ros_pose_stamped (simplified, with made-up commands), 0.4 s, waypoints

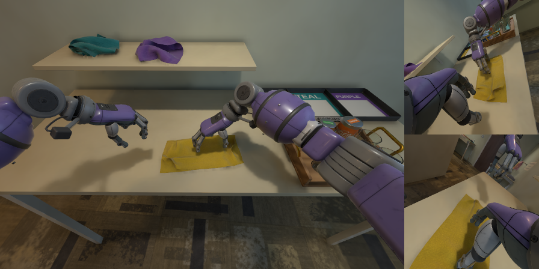R 563 -33 834, 0 0 -100, -11 99 0, 83, tips 15 -2 125, 24 96 126, 7 96 126, -10 40 66. L 509 203 932, 6 -8 -100, -61 79 -10, 40, tips 15 -19 125, 24 -74 126, 6 -75 125, -10 -40 66. Base. Head 0 46. Camera 174 0 1294, 70 0 -72, 0 -100 0
right_pose: {position: {x: 0.5630, y: -0.0329, z: 0.8340}, orientation: {x: -0.056, y: 0.998, z: 0.000, w: 0.001}}
right_gripper: {position: 0.0834}
right_thumb: {thumb_x: 0.0151, thumb_y: -0.0020, thumb_z: 0.1247}
right_index: {index_x: 0.0238, index_y: 0.0964, index_z: 0.1257}
right_middle: {middle_x: 0.0065, middle_y: 0.0963, middle_z: 0.1256}
right_ring: {ring_x: -0.0100, ring_y: 0.0399, ring_z: 0.0662}
left_pose: {position: {x: 0.5086, y: 0.2031, z: 0.9324}, orientation: {x: -0.324, y: 0.945, z: -0.046, w: 0.016}}
left_gripper: {position: 0.0401}
left_thumb: {thumb_x: 0.0150, thumb_y: -0.0194, thumb_z: 0.1245}
left_index: {index_x: 0.0238, index_y: -0.0743, index_z: 0.1255}
left_middle: {middle_x: 0.0064, middle_y: -0.0746, middle_z: 0.1250}
left_ring: {ring_x: -0.0099, ring_y: -0.0401, ring_z: 0.0665}
base: {forward: 0.0000, left: 0.0000, turn_left: 0.000}
head: {pan: 0.001, tilt: 0.799}

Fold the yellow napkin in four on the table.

right_pose: {position: {x: 0.5632, y: -0.0316, z: 0.8190}, orientation: {x: -0.060, y: 0.998, z: 0.000, w: 0.001}}
right_gripper: {position: 0.0695}
right_thumb: {thumb_x: 0.0152, thumb_y: 0.0085, thumb_z: 0.1260}
right_index: {index_x: 0.0238, index_y: 0.0920, index_z: 0.1260}
right_middle: {middle_x: 0.0065, middle_y: 0.0929, middle_z: 0.1256}
right_ring: {ring_x: -0.0100, ring_y: 0.0400, ring_z: 0.0626}
left_pose: {position: {x: 0.5086, y: 0.2030, z: 0.9325}, orientation: {x: -0.324, y: 0.945, z: -0.046, w: 0.016}}
left_thumb: {thumb_x: 0.0150, thumb_y: -0.0192, thumb_z: 0.1245}
left_index: {index_x: 0.0241, index_y: -0.0742, index_z: 0.1256}
left_middle: {middle_x: 0.0065, middle_y: -0.0754, middle_z: 0.1251}
base: {forward: 0.0002, left: 0.0000, turn_left: 0.000}
